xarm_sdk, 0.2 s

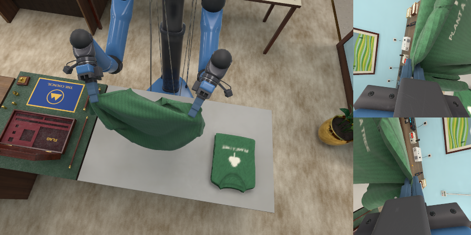R 677 -189 693, 84 33 -44, 46 0 89, 6. L 678 180 693, 84 -34 -43, -46 0 -89, 7. Base. Camera 997 134 1396, -39 -1 -92, -13 99 4
right.set_servo_cartesian([676.7, -189.1, 692.8, 116.3, -8.9, 107.0])
right.set_gripper_position(53)
left.set_servo_cartesian([678.5, 179.6, 693.1, -115.9, -9.2, -107.7])
left.set_gripper_position(64)
base.move(0.0, 0.0, 0.0)

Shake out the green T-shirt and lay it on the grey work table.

right.set_servo_cartesian([677.4, -189.6, 691.6, 116.5, -8.9, 107.5])
right.set_gripper_position(0)
left.set_servo_cartesian([679.2, 179.8, 691.4, -116.2, -9.4, -108.2])
left.set_gripper_position(52)
base.move(0.0, 0.1, 0.0)
